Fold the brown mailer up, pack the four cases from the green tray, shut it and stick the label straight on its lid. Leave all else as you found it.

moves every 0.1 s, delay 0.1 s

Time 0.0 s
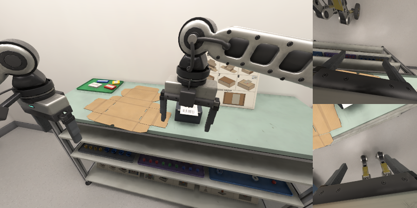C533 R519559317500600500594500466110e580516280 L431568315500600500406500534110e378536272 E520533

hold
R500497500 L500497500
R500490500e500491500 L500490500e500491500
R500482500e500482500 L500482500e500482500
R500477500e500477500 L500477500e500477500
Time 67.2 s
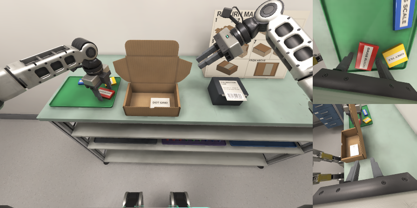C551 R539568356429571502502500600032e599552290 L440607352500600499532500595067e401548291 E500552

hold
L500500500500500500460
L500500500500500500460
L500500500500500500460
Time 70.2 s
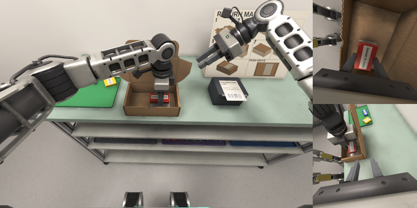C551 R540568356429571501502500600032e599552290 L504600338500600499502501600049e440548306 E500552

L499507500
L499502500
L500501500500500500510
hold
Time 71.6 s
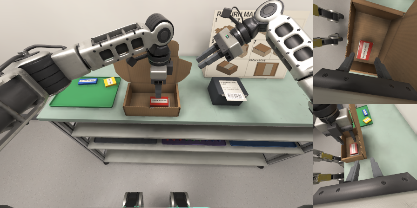C551 R539568356429571502502500600032e599552290 L500584338501600500502500600059e437543307 E500552

L435497500500497500500e444499486
L433502499500494500500e445500481
L433503499499492500500e447500476
L433504500499491500500
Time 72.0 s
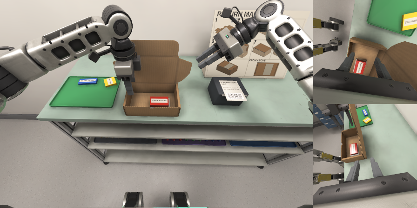C551 R540568356429571501502500600032e599552290 L473583337501600500496500600059e415542301 E500552

L433504500499490501500
L435504502500489501514
L443508515500489500500
L456513532500490500500
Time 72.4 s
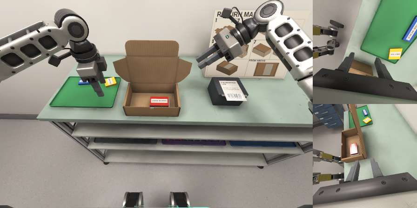C551 R540568356429571502502500600032e599552290 L444585339501600500481500598073e395541289 E500552

L480519548499490501500
L502521556500490501500
L512518553500491501500
L512515547501492501500
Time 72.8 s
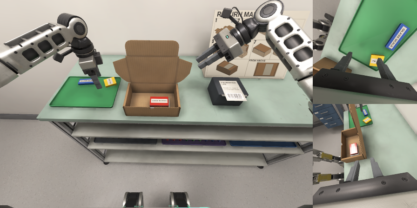C551 R539568356429571502502500600032e599552290 L437593359501600499466501594073e401543293 E500552

L510513541501493500500
L507508525
L504502509501499501500
hold
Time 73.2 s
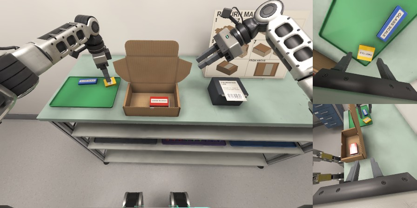C551 R539568356429571502502500600032e599552290 L440597372501600499459502591073e419542303 E500552

hold
L501507501
L500514500
L500517500500499500500
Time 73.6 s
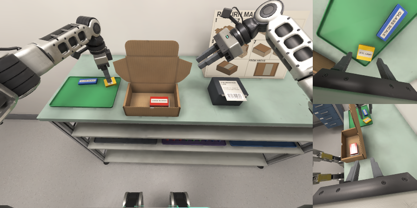C551 R539568356429571502502500600032e599552290 L440599372500600499459501591073e420542303 E500552

L500516500
L501513500
L501510500
L500506500
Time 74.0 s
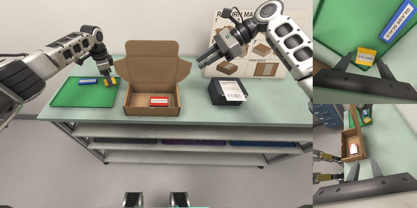C551 R539568356429571502502500600032e599552290 L440605372500600499458501591073e421545303 E500552

L500503500
hold
hold
L500500500500500500460
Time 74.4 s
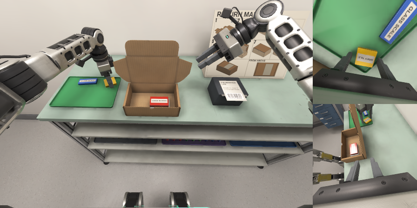C551 R539568356429571502502500600032e599552290 L440606372500600499458501591073e422546303 E500552

L500500500500500500460
L500501500500500500460
L500501500500500500490
L500501500500500500490
L500501500500500500490
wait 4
L500493500
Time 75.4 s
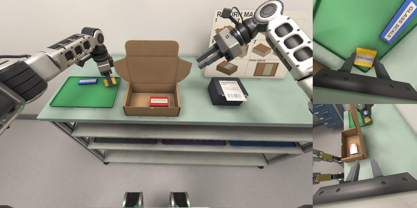C551 R539568356429571502502500600032e599552290 L440606372500600499458501591054e422546303 E500552

L499484498500501500500e491491499
L497471488501503500500
L495462475500505500500
L491466461500510499500
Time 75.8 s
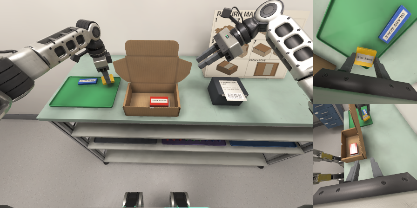C551 R539568356429571501502500600032e599552290 L440598369500600500461500592054e417543302 E500552

L489476450499515499500
L493483443499518500500
L503483441499520500500e464494471
L523485453499519500500
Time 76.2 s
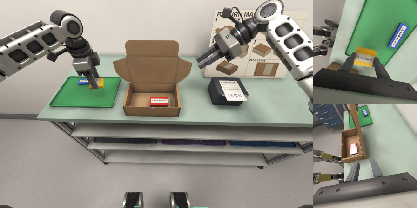C551 R540568356429571501502500600032e599552290 L437587347500600501482499598054e397542290 E500552

L548490475499515500500
L565494493499510500500
L570495500
L568500501
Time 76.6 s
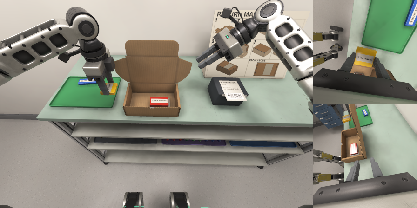C551 R539568356429571501502500600032e599552290 L458583338500600500502500600054e399541292 E500552

L565509501
L550526501
L526549500
L508553500500500499500e505521495
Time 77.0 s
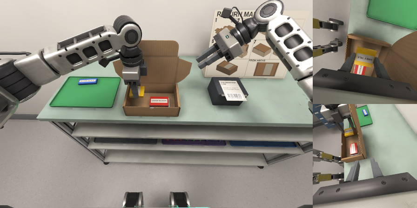C551 R539568356429571502502500600032e599552290 L482591338499600500502500600054e419544302 E500552

L501539500
L500522500
L500511500
L499505500
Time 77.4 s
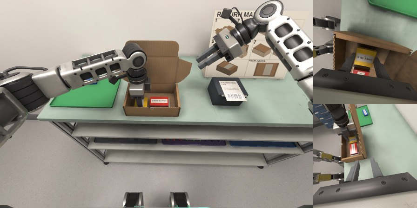C551 R539569356429571502502500600032e599552290 L483606338500600500502500600054e421552301 E500552

hold
L499500500500500500510
hold
L500500500
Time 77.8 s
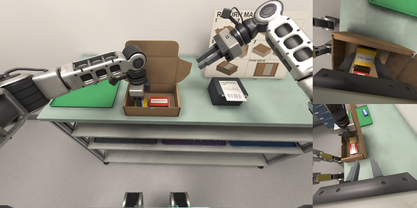C551 R540569356429571502502500600032e599552290 L483607338500600500502500600064e421552301 E500552

hold
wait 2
L500486500
L500470500
L497452500
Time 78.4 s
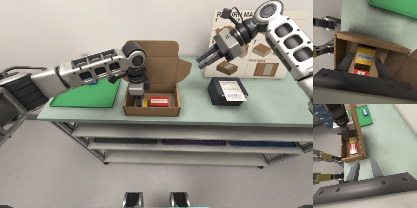C551 R540569356429571501502500600032e599552290 L483602338500600500502500600064e421551301 E500552

L489444500
L467457500
L445480499500497500500
L433496499500483500500
